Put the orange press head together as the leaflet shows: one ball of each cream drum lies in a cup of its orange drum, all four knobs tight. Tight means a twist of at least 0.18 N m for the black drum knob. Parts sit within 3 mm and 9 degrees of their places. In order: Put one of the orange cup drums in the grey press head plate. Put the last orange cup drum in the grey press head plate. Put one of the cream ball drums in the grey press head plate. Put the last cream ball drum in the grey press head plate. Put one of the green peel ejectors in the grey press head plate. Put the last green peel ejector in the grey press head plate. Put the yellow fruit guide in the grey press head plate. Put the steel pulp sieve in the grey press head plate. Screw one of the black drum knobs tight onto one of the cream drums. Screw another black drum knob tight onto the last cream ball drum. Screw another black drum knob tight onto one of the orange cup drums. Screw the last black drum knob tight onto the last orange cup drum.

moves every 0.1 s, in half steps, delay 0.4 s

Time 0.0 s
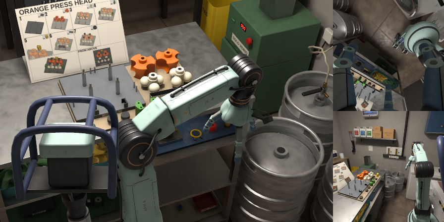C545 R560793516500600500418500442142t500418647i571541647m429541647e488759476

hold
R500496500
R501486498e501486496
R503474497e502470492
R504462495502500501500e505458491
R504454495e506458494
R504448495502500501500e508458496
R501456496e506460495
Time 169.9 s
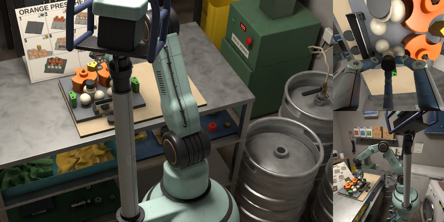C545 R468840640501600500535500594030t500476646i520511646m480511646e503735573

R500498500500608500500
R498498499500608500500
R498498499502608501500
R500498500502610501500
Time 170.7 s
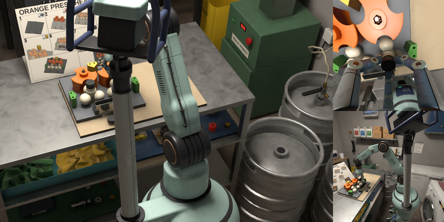C545 R468840640500600500590500457030t500476646i520511646m480511646e503735573

hold
hold
hold
R498496499
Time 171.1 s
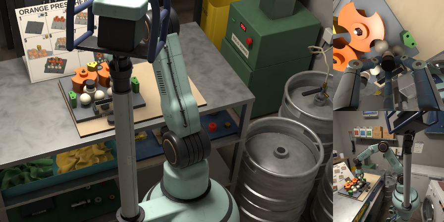C545 R468840640500600500566500425030t500476646i520511646m480511646e503735573

R498494499
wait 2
R500496500t500506498i491495496m507493496
R500496500500498500500t500502499i497498499m502498499
Rt500499500i501501500m499501500
R500498500500490500500t500497500i503502500m498502500
R500500500500452500500t500496500i503502500m497502500
R500500500500414500500
R500500500500396500500t500499500i503501500m497501500
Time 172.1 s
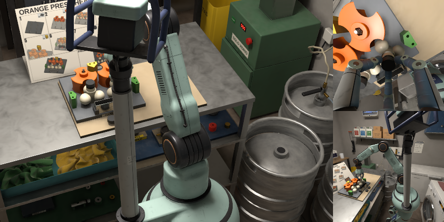C545 R468840640500600500567500426031t500476646i520512646m480511646e503735573

R500500500500392500500t500499500m498501500
R502500501498392499500i502501500
R502500501498392499500m499501500
R500500500500390500500t500499501
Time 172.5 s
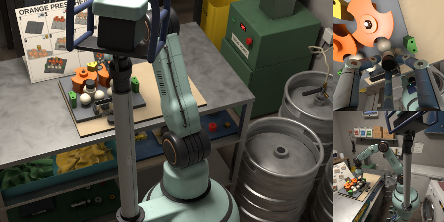C545 R467839640500600500588500453039t500472646i523514647m477514646e503735573

R499500497500392500500
R501500498500390500500
R500500500498392499500
R500500500498392499500
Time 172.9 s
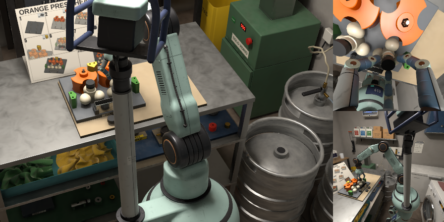C545 R468839640501600500594499534042t500471646i526515647m475515646e503735573

R500500500500392500500
R500500500500390500500
R499500502498392499500
R499500502498392499500
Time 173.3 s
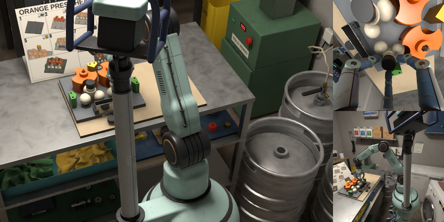C545 R468839640501600500539500592044t500470647i526515647m474515647e503735573

R500500500500392500500
R501500498500392500500
R500500500500398500500
R499500502500436500500
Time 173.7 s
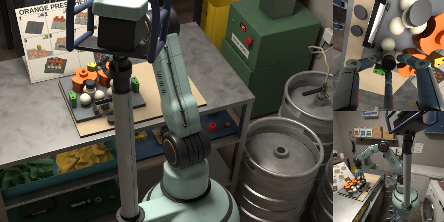C545 R468839640501600500458500591044t500470647i526515647m474515647e503735573

hold
hold
hold
hold
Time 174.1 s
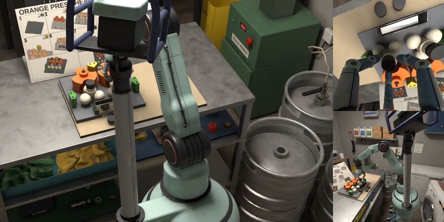C545 R468839640500600500406500533044t500470647i526515647m474515647e503735573

hold
R500502500
hold
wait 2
Rt500506500i495497500m504497500
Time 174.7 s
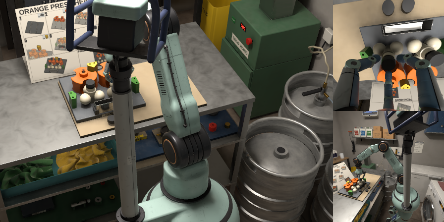C545 R468839640500600500403500524044t500470647i526515647m474515647e503735573

hold
Rt500506500m504498500
Ri495497500m504498500
Rt500501499i499500500m504498500
Rm504497500
R500502500500522500500t500507497i493495496m506497497
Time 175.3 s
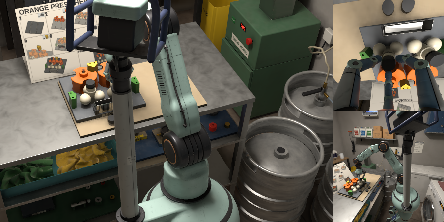C545 R468840640500600500403500525036t500474647i523513647m477513647e503735573

R500502500500562500500t500512496i487492494m511494495
R500500500500590500500t500513496i486492494m511493494
R498500499500600500500i485492494m511492494
R498500499500600500500t500513495i484491493m513491493
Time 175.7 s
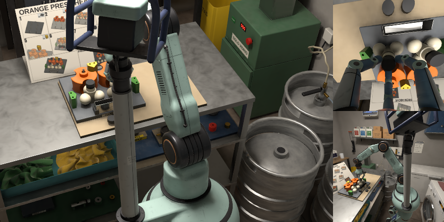C545 R468840640500600500404500527033t500475647i522513647m480512647e503735573

R498500499500598500500t500515494i483490492m515490492
R500500500502602501500t500516493i482490491m516490491
R500498500502600501500
R500498500502600501500
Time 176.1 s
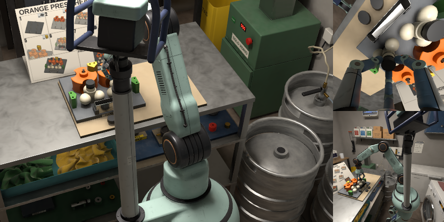C545 R468840640501600500441500581030t500477647i520511646m481512646e503735573

R500498500500602500500
R500498500500588500500
R500498500502568501500
R500498500502552501500t500513495i485491493m513490493
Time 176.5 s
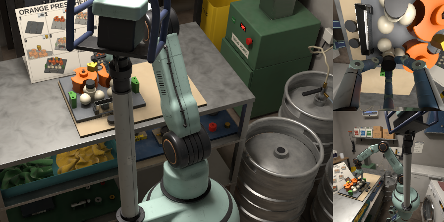C545 R468840640501600500513500599029t500477647i519512646m481512646e503735573

R500498500500548500500t500511496i488492494m511492495
R500498500500546500500
R498498499500546500500i487493494m510491495
R498500499500548500500t500512495i485492493m512490494
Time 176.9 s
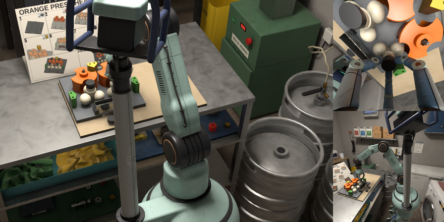C545 R468840640501600500567499574029t500478647i520512647m481512646e503735573

R500500500502548501500t500514494i482491491m513488492
R500500500502548501500t500515493i481491490m515487491
R500500500500548500500i480492490m514486491
R500500500500542500500
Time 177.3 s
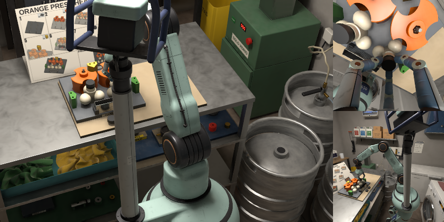C545 R468840640501600500589500546030t500478647i521511647m481513646e503735573

R500498500500530500500t500514494i479494491m512484492
R500498500500520500500
R500498500500516500500i478496491m511483492
R500500500500494500500
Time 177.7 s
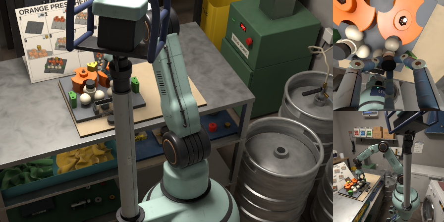C545 R468840640500600500599500512029t500478646i521509646m483514646e503735573

Ri478497491m511481492
hold
hold
hold
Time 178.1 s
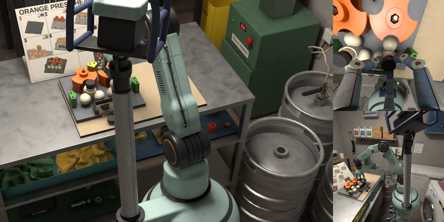C545 R467840640500600500600500500029t500478646i521509646m483514646e503735573

R501500498500510500500i479496491m512481491
R501500498500516500500
R501500498500512500500i478497491
hold
hold
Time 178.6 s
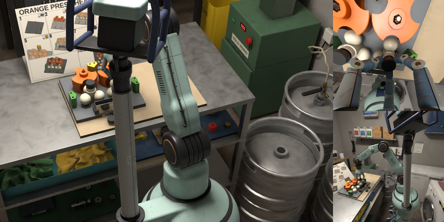C545 R468840640500600500600500504029t500478646i521510646m482513646e503735573

Rt500511496i485495494m511489494
Rt500504499i494499498m503495498
Rt500499500i501501500m499500500
R500500500t500497500i502502500m497501500
Rt500495500i503503500m495502500
Rt500493500i504505500m493502500
hold
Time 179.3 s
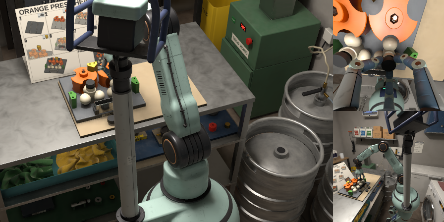C545 R468840640500600500600500498030t500477647i522509646m482514646e503735573

Rt500498499i501503500m497500500
R500498500
R500488500
R500476500
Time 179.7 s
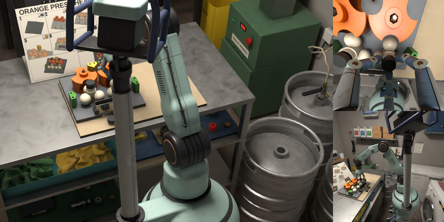C545 R468840640500600500600500497040t500472647i525512647m477515646e503735573

R501462498500496500500
R499456491500486500500
R497468476500466500500
R497486463500444500500
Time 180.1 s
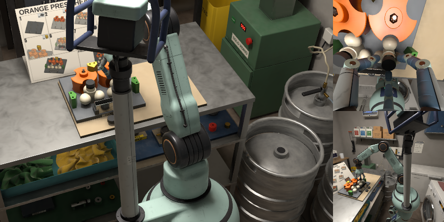C545 R468839640500600500600500497045t500470646i527515647m474516646e504734572

R496496453500424500500
R495498444498410499500
R494498439498404499500
R492498439500404500500
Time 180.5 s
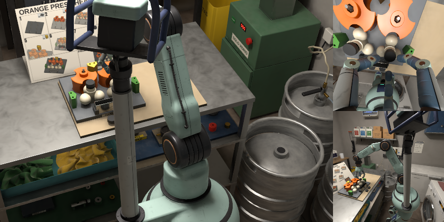C545 R467831637500600501599500510045t500470646i526515647m474516646e505731568

R492502441500406500500
R491506443498404499500
R493516443498404499500
R492526445498408499500
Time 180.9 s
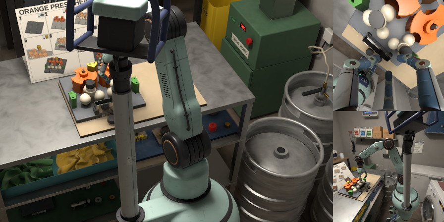C545 R466831625500600500573500569045t500470646i526515647m474515646e508727560

R495538456498424499500
R497546470500442500500
R499548483500466500500
R500542494498486499500
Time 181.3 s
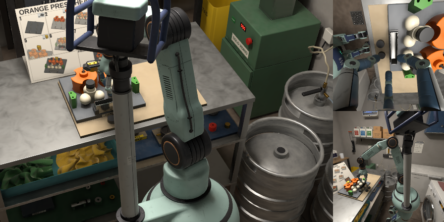C545 R464832612500600501508499600045t500470646i526515647m474515646e510724553

R501528498
R501514498499500502500
R501506498
hold
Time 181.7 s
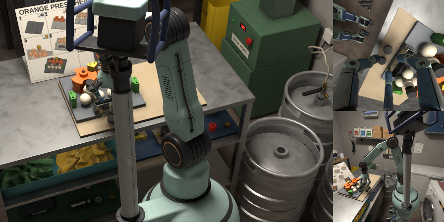C545 R464842605500600501464499593045t500470646i526515647m474515646e508724554

hold
hold
R500504500
R500508500
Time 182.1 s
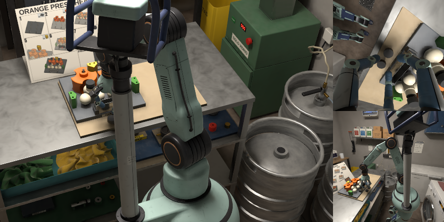C545 R464846604500600500462500593045t500470646i526515647m474515646e507725556

R499522502
R501534503
R504546501
R504552501
R502548501
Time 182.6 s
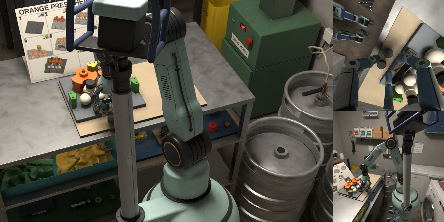C545 R464847605500600500463500593045t500470646i526515647m474515646e506726556

R500540500
R500526500
R500514500
hold
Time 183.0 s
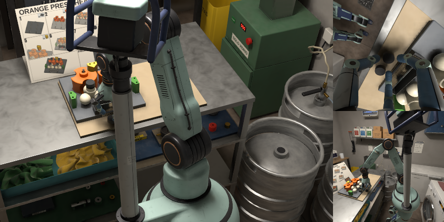C545 R464856605500600500463500593045t500470646i526515647m474515646e502729561

hold
hold
Rt500504500i495497500m504497500
hold
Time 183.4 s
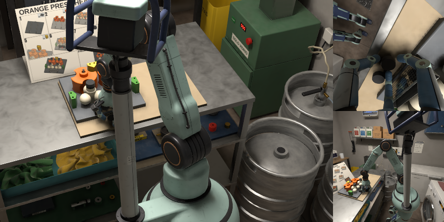C545 R464863605500600500463500593045t500470646i526515647m474515646e500731565

Ri495497500
Rt500504501i495497500m504498500
Ri495497499m504498500
Rt500499500i500500499m504498500
Rt500503498i496498498m502499499
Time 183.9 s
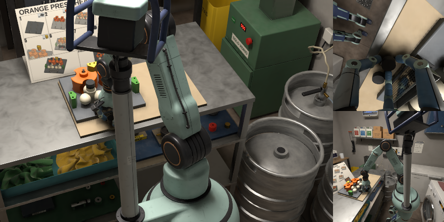C545 R464863605500600500463500593037t500473646i523513647m477513646e500731565

Rt500507497i492495497m506496497
R500496500t500509497i489494496m508495496
R498486499
R498464499
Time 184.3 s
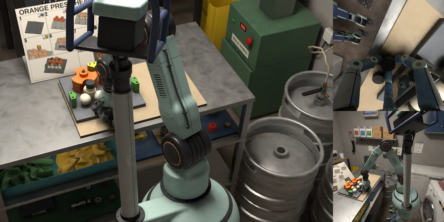C545 R464863605500600500463500593034t500474647i521512647m479512647e500731565

R499436502i492493497
R499416504500494500500
R498406508501484498500i491493496m509495496
R494408519501468498500t500509497i489492495m510495496
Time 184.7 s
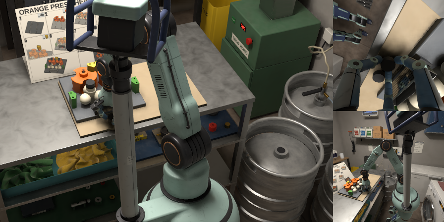C545 R464860605500600500463500593031t500475646i519512646m480511646e500731564

R492420533500446500500t500510496i488492494m511494495
R494442546500430500500i487491494m511493495
R496472551499424497500
R498492554499420497500i488491494
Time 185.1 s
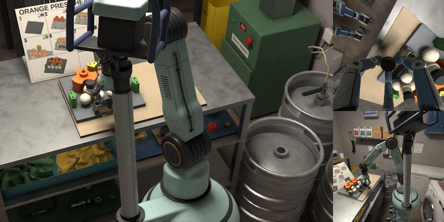C545 R463841606500600501455499589031t500475646i520512647m480512646e507725555

R496500553500420500500
R496500551502420501500
R496500551502416501500
R496500551500418500500
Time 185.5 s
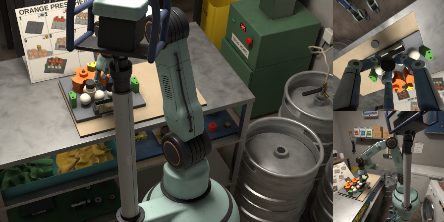C545 R462831616500600500415500553031t500475646i519511647m481512646e508725555

R496500551500420500500
R494500551502420501500
R496500551502418501500
R498500552501418498500
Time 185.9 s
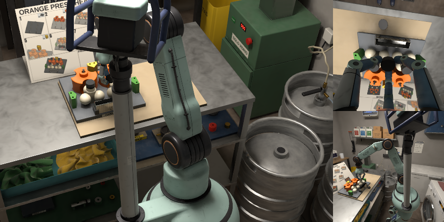C545 R462831628500600500400500494031t500475646i520511647m481512646e505729563

R498500552502418501500
R496500551502418501500
R496500551502420501500
R494502553500418500500
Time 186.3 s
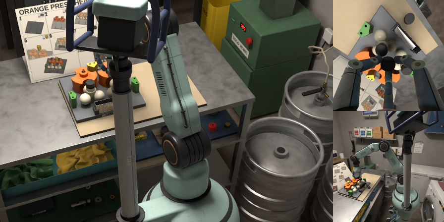C545 R461831639500600500422500437031t500475646i520511647m481512646e502733570

R494502551500420500500
R496502545502428501500m510492495
R497500537502440501500
R498500525502460501500
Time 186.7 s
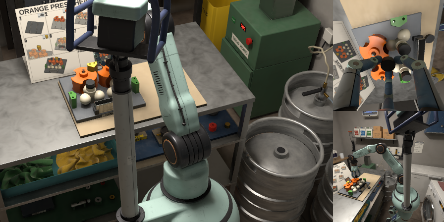C545 R460831651500600500474500403031t500475646i520511647m481512646e500739578

R500506515502480501500
R501512504502492501500t500509497i490492495m508494496
R500518500t500507498i492493496m506495497
R498514499t500508498
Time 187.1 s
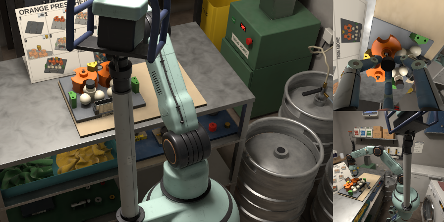C545 R459831660500600500523500403031t500475646i519511647m480511646e498746585

R498508499
R500502500
hold
hold
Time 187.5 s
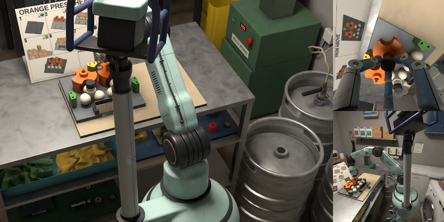C545 R459834661500600500529501404031t500474647i520511647m480511646e497747586

hold
R501502498498500499500
R501506496
R501510498
R500510500
R500510500
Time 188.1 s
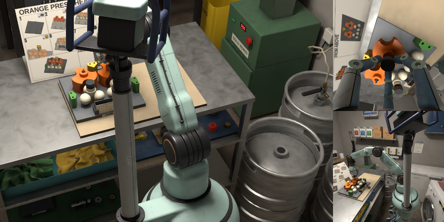C545 R459834661500600501529501404031t500474647i520511647m480511646e497747586

R500510500
R500510500
R501510498
R501510498
